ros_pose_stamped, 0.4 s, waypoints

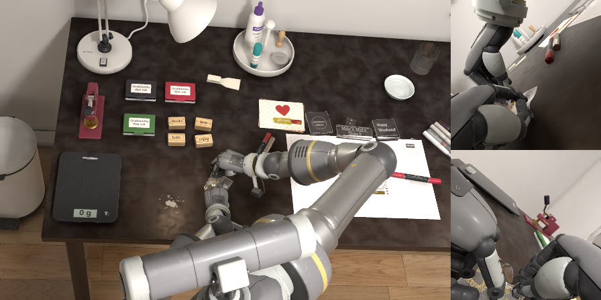R 534 -412 783, 33 13 -94, 86 37 35, 0, tips 12 35 106, 18 44 106, 3 42 107, -11 38 102, -23 40 92. L 477 -368 750, 25 -25 -93, -63 69 -35, 0, tips 27 -65 80, 25 -92 102, 5 -33 54, -8 -32 50, -18 -32 46. Camera -20 426 2360, 31 -48 -82, -72 -68 12
right_pose: {position: {x: 0.5345, y: -0.4124, z: 0.7829}, orientation: {x: 0.542, y: 0.821, z: 0.149, w: 0.101}}
right_gripper: {position: 0.0000}
right_thumb: {thumb_x: 0.0124, thumb_y: 0.0349, thumb_z: 0.1058}
right_index: {index_x: 0.0180, index_y: 0.0438, index_z: 0.1060}
right_middle: {middle_x: 0.0029, middle_y: 0.0423, middle_z: 0.1068}
right_ring: {ring_x: -0.0105, ring_y: 0.0382, ring_z: 0.1024}
right_little: {little_x: -0.0233, little_y: 0.0397, little_z: 0.0916}
left_pose: {position: {x: 0.4774, y: -0.3676, z: 0.7496}, orientation: {x: -0.356, y: 0.917, z: -0.165, w: 0.073}}
left_gripper: {position: 0.0000}
left_thumb: {thumb_x: 0.0273, thumb_y: -0.0655, thumb_z: 0.0796}
left_index: {index_x: 0.0246, index_y: -0.0923, index_z: 0.1023}
left_middle: {middle_x: 0.0046, middle_y: -0.0334, middle_z: 0.0536}
left_ring: {ring_x: -0.0084, ring_y: -0.0319, ring_z: 0.0496}
left_little: {little_x: -0.0184, little_y: -0.0317, little_z: 0.0456}

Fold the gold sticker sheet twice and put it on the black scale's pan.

right_pose: {position: {x: 0.5378, y: -0.4128, z: 0.7750}, orientation: {x: 0.566, y: 0.820, z: 0.064, w: 0.047}}
right_thumb: {thumb_x: 0.0135, thumb_y: 0.0516, thumb_z: 0.1002}
right_index: {index_x: 0.0170, index_y: 0.0327, index_z: 0.1017}
right_middle: {middle_x: 0.0037, middle_y: 0.0358, middle_z: 0.1037}
right_ring: {ring_x: -0.0105, ring_y: 0.0389, ring_z: 0.1017}
right_little: {little_x: -0.0232, little_y: 0.0396, little_z: 0.0916}
left_pose: {position: {x: 0.4780, y: -0.3673, z: 0.7463}, orientation: {x: -0.356, y: 0.918, z: -0.160, w: 0.071}}
left_thumb: {thumb_x: 0.0273, thumb_y: -0.0657, thumb_z: 0.0793}
left_index: {index_x: 0.0242, index_y: -0.0874, index_z: 0.1037}
left_middle: {middle_x: 0.0041, middle_y: -0.0333, middle_z: 0.0535}
left_ring: {ring_x: -0.0084, ring_y: -0.0320, ring_z: 0.0494}
left_little: {little_x: -0.0185, little_y: -0.0311, little_z: 0.0462}
